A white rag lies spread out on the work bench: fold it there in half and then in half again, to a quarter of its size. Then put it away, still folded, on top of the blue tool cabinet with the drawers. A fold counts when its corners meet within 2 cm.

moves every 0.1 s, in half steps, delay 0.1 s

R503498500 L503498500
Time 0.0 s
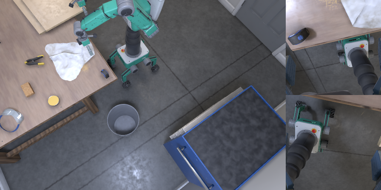C572 R391806521500600500444500583116e388717599 L409805435500600500444500583116e483710449

B504502496
B514506484
B528511469
B540515456
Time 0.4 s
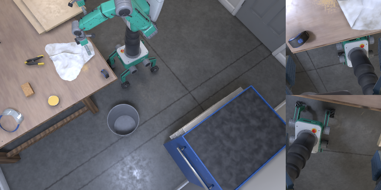C572 R388805521500600500447500585116e387717598 L404804435500600500447500585116e480710446

B549518446
B554520442
B553520442
R503496502 B548517447
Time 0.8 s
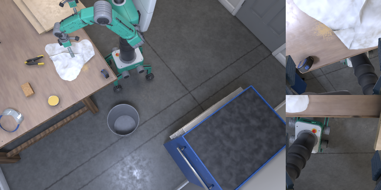C572 R371806518500600500464500593116e385717595 L371805430501600500464500593116e446710428

B540514456
B529510469
B514505484
hold
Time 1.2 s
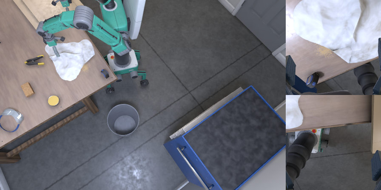C572 R362806519501600500473500596116e383717595 L353805431501600500473500596116e429710423

hold
hold
hold
hold
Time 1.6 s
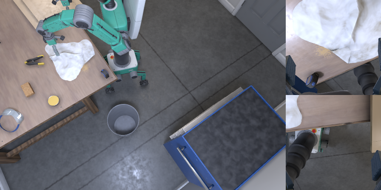C572 R362806520500600500473500596116e383717595 L353805433501600500473500596116e428710423

hold
hold
hold
hold
R511512486500494500492 L485512516500500500493
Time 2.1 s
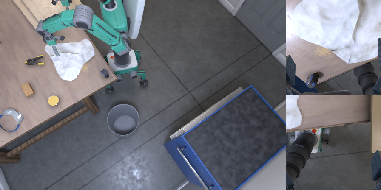C572 R363806520500600500473500596116e383717595 L353805433501600500473500596116e428710423

R519528471500486500480 L468528536500502500481
R521544461500480500500 L450542550
R525550453500478500467 L442548559502502501469
R530552450500478500500e466514435 L441552563
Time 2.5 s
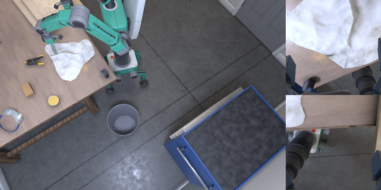C572 R366813514500600500462500593112e379718584 L345812441501600500474500597102e416718429

R533554449499476502467e464518434 L440552565500502503484
R530554450499476502500 L438552566
R530554450498476499487 L440552568499502502488e433584523
R530554450498476499500 L441554566e432596504
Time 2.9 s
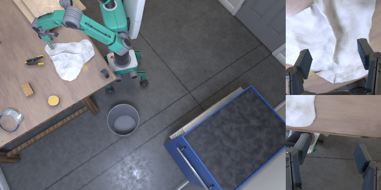C572 R372826503500600501446499584066e373721569 L331824455501600500475501597069e403733437

R530554450499476502486 L438554564502502501488e435608504
R527556453499474502500 L439554562e440618513
R524562461500476500500 L442558559500502503494e450628530
R517568473498486499500 L451570549e464630535
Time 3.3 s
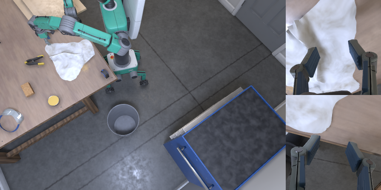C572 R378839493500600501431500573044e369727552 L317836469501600500477500597046e390757440

R513570482497494500500 L468580536500502503500e473624533
R507558490 L484574518e487594520
R505542494 L496556505
R504522498 L501530498
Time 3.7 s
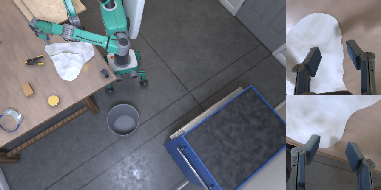C572 R380853490500600500428500569044e368734541 L310853476501600500478500597044e386777445

R503506500
hold
hold
hold
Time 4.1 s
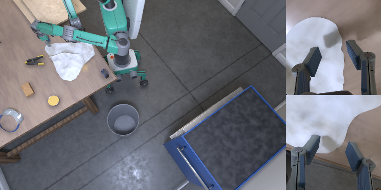C572 R380855490500600500428500570044e368734540 L310855476500600500478500597044e386777445

hold
R503496500 L507494498
R504494498 L508494496
hold
hold
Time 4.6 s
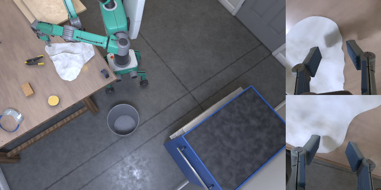C572 R380855490500600500428500570044e368734540 L310855475500600500478500597044e386776445

hold
R502512501502500501510 L506510499500500500512
R503526502 L506524499
R503528500 L504526498502498501500
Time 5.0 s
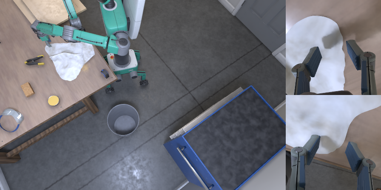C572 R381858490500600500428500570044e368735538 L311858476500600500478500597044e386778445

R503520500 L504518498
R503512500 L504510498
R504506498 L506506499
R503506500
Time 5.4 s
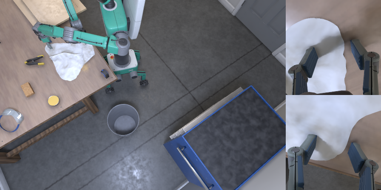C572 R381861490500600500428500570054e368737536 L311861475500600500477500597056e386780445

L503504500
R499506502503500500500 L503504500500500500500
hold
hold
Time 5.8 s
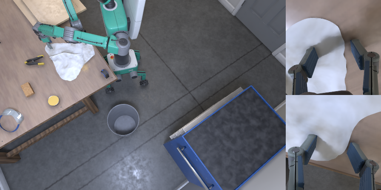C572 R381861490500600500428500570053e367737536 L311861475500600499477500597056e386780445

R502504501502500501492 L504504498503500500492
R503502500502500501484 L504504498503500500484
R504502498 L504504495
R506502495500500500479 L505504494500500500476
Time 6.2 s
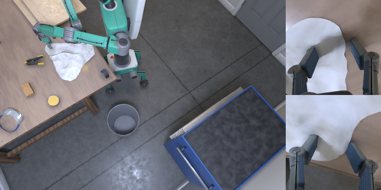C572 R381861489500600500428500570038e368737536 L311861475500600500477500597055e386780445

R508502493 L506504492
R510502493500498500492 L507504490502502501490
R512502491e496508495 L507504488502502501492
R510502490500500500492e492512497 L506504485500500500490
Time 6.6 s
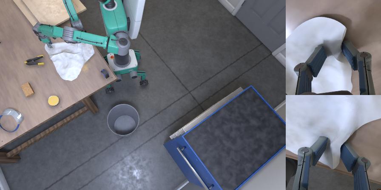C572 R382861489500600500428499569022e369737534 L311861474499600500477500597031e386777443

R509502492e495510496 L507504488501500498490
R508502493500500500493 L507504488500500500490
R509502492 L507504488498500499490
R509500492500500500495 L505504486498500499490
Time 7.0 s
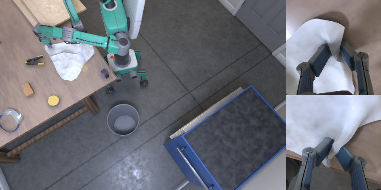C572 R384861487500600500428500569007e369737533 L311861472500600500477500597022e386776441

R509500492 L507504488500500500490
R509502492 L507504488500500500490
R509502492 L506504489500500500493
R508502493 L506504489500500500493
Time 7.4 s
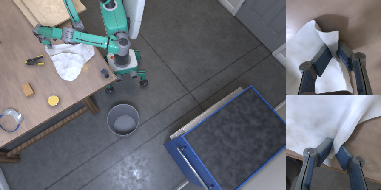C572 R385861486500600500428500569003e370737532 L312861470500600501477499597012e386775440

L504504491498500499493
hold
hold
L504502498
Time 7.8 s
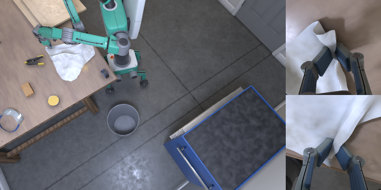C572 R385861485500600500428500569003e370737531 L312861469500600500477500597005e386775440

R503502500
hold
hold
L504502498500500500490
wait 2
Re483518510
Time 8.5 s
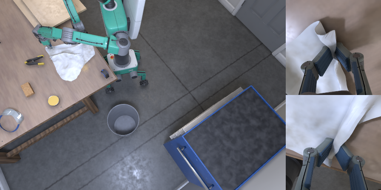C572 R385861485500600500428500569003e370737531 L312861469500600500477500597004e386775440

Re460538527
Re446556542
Re444566546
Re447570548
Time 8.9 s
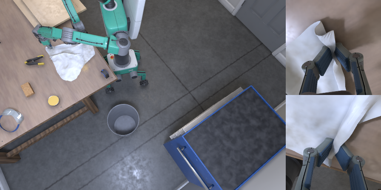C572 R385861485500600500428500569003e360747539 L312861469500600500477500597003e386775440

Re453574543
Re458578543
Re462584541
Re468590536
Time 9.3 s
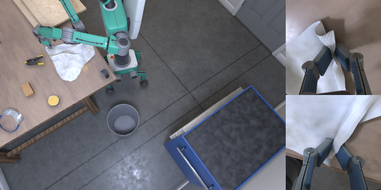C572 R386861485500600500428500569003e351763548 L312861469500600500477500597003e386775440

Re474592535
Re479594535
Re486592529
R500500500503500500500e492574521 L506498499502500504500
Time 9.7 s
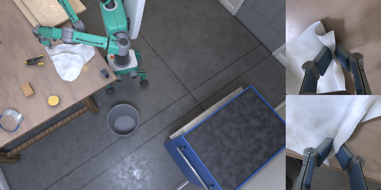C572 R386861485500600500428500569003e346781555 L312861469500600500477500597003e386775440

R500492500507502498500 L507484498503500510500
R502486497508502496500 L508466493505500514500
R505478494511502496500 L510452490505498516500
R506474492512502494500 L515444484506496519500
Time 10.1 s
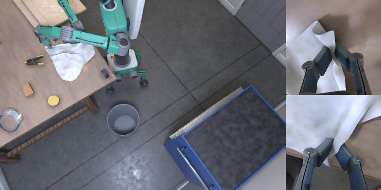C572 R385859485503600504428499570003e346784554 L313857468492600501477497597003e388763435

R507470488512504494500 L519438477507494520500
R510468483512506494500e505494474 L525432466509492522500
R513466480512508494500e505496469 L532428457511490523500e543408452
R513466475514510495500e507492463 L539428447511488523500e553410452
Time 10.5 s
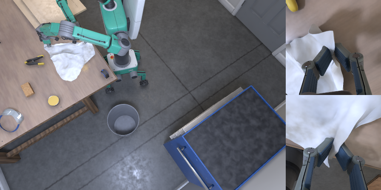C572 R387853482508599513431496572003e348782548 L317843463476597506473488596003e397741428

R517466470514514495500 L546432437511486523500e562414456
R519466464512516497500 L552438427513482522500e565420459
R520470463513516500500 L556448417516480519500
R523478459512516501500 L560464412518480516500
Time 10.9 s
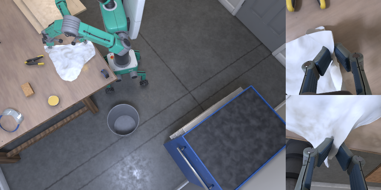C572 R390846475513597522439490578003e351779538 L327830448458590510465474590003e412722420

R524486458508518503500 L562482409519478514500
R523492459506518505500e520500453 L561500411520478513500
R523500462506518509500e521504455 L559514414523478509500
R522508464504518511500 L555530419524480505500
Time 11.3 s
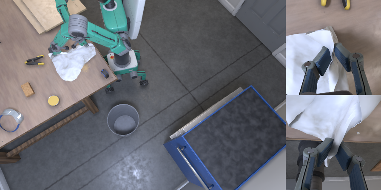C572 R395844466513595527450483585003e356778527 L341827429446583515455456578003e423716408

R519512467503516512500 L550544425525482503500
R517516473502512514500 L543552435526484502500
R515518479499510514500 L538556446526486499500
R513520482499510514500e516504475 L531556458524488498500
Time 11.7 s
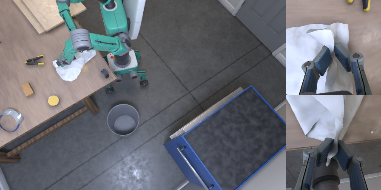C572 R399847459506596528462476589003e362776518 L351838413441578523447442562003e427725385

R511520488499508514500e516508475 L524556468524490498500
R509518492499504514500 L517552478521494498500
R506516495498504513500 L512546484520496497500
R504514498499502512500 L509536492518498499500
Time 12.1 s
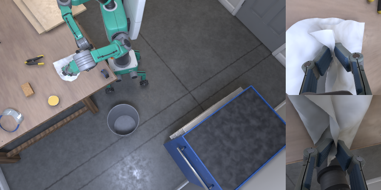C572 R401851456499596528468473591003e364777514 L356849406441574532443434549003e430737369

R503512502498502509500 L505532496516498499500
R503508502500500507500 L503522500511500498500
L502506501506500499500
R500498503
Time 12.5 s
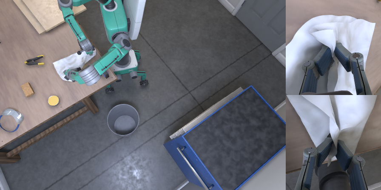C572 R402855456492596527471472591003e367776511 L357857404441571540442429540003e436753356

hold
L501498506
hold
hold
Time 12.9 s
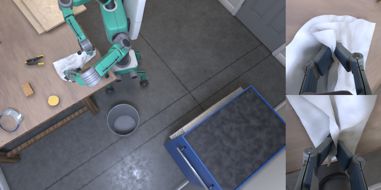C572 R402855456492596527471472591003e366776512 L357857405441570540442429539003e436753356

R502498504
hold
hold
hold
R502496504500500500515 L502496501500500500515
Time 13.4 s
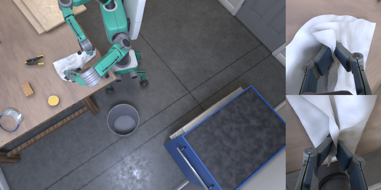C572 R402855456492596527471472591003e366776512 L357857405441570540442429539003e436753356

hold
hold
R502498501 L502496504
hold
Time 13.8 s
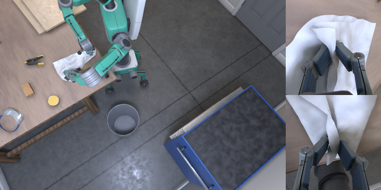C572 R402855456492596527471472591018e366776512 L357857404441570540442429539017e436753356

hold
R503492500500502500504 L506494499500500500504
R506484492 L513488492
R509472484499500502506 L522480484500500500506
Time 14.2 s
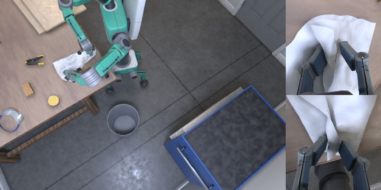C572 R402854455492596527472472592022e367776511 L358856404441570540442429539023e438753355

R514462478e515494484 L529472477
R510450483498492499510 L527464480496508499500
R499436502498480496500 L517454490488520499500
R484430518496470495511e483468530 L512450504483528500505e547514477
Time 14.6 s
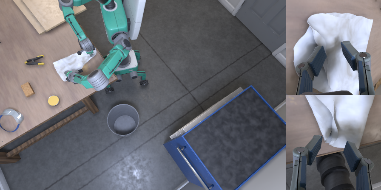C572 R404845451491596526467472590038e369773509 L363850399443571541443430543029e447752351

R478432526495466494500e477474538 L515454514483532500500e536514482
R472442531495466494507e475478544 L522464524483532500500e522506491
R463452537496466495500e471482549 L529476534482532497500e508498499
R452464541498466493508e469490555 L533484539482530497505
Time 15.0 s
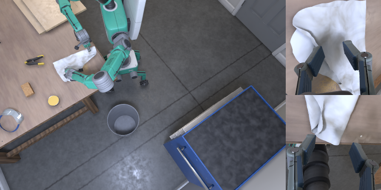C572 R398832457490597520445478580056e364766518 L366842402454577543456437564034e454752349

R445472544498466493500e466498562 L537490545484530498500
R443478547498468493507e467500568 L540492547483532500500
R441482549496468495500e469506569 L541492548483532500500
R439482549495466494507 L541492548484532498504
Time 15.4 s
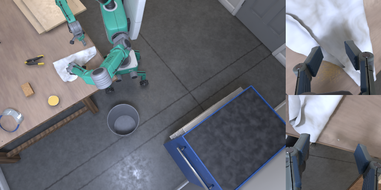C572 R384826467490599514423484562072e354765537 L375840413466584542474449582039e452745353

R439482549496466495500 L540492547484532498500
R439482549496466495508e480508570 L541494545482532497503
R439482549496466495500e482514571 L543494547482532497500
R439484549496468495507e486514569 L540494547483530500500
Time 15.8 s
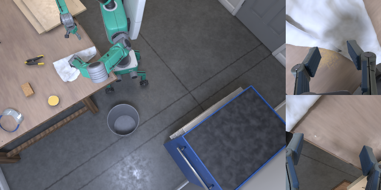C572 R372823476492599509410489543087e350766550 L383840421476589538492459591046e448740357

R439482549496468495500e491510566 L540494547483530500500
R440482548496466495507e494510565 L539498549484532498505
R440482548496466495500e496512562 L537502547484532498500
R439482549496466495508e499512559 L535506546484532498500
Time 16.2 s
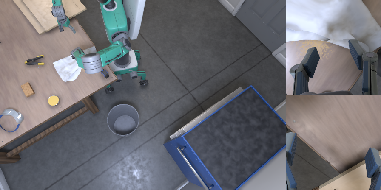C572 R356819487495600504401495516101e347769569 L392840433486594530516472595051e439730369

R440482550496466495500e501510556 L533506549484532498500
R445484547496470495504e503510547 L532510551484530498505
R454486538496474495500e503512537 L530512550483530500500
R468488526498482496500 L530514550483532500500
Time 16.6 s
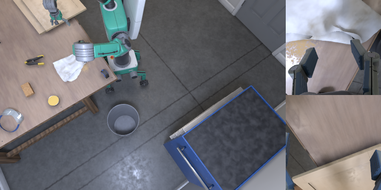C572 R344816496500600501400500493114e347771580 L398842443493598520538484591056e428725384

R488494513 L529514549484532498500
L529516549484530498505
L530516547484530498500
R503496500 L530514547484530498500e459504579
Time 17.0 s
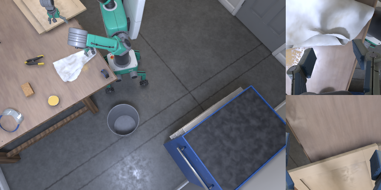C572 R342816498500600501401500490114e347771582 L404846454498600508559494581061e418722404

L527514545486528499500e464508573
L521510533490522500500
L512504514
L503498502500502500503
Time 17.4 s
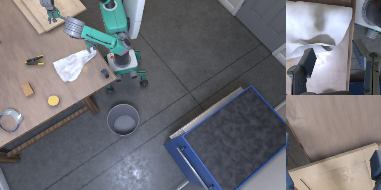C572 R342816498500600501401500490114e347771582 L407848461500600500570500571061e413722416

L502498497500500500503
L502498497500500500503
L501498498500500500503
L501498498502500501503
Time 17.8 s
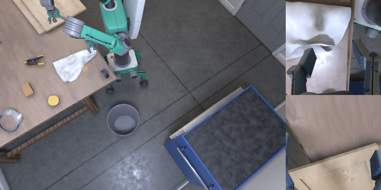C572 R342816498500600501401500490114e347771582 L407848461500600500571500571064e413723416

L503498500
L503498500500500500500
hold
hold
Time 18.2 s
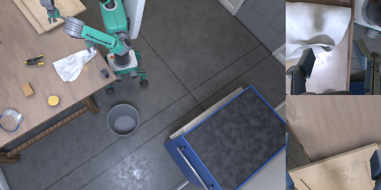C572 R342816498500600501401500490114e347771582 L407848461500600500571500571064e413723416

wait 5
R502496497 L500498500
R504496495
hold
hold
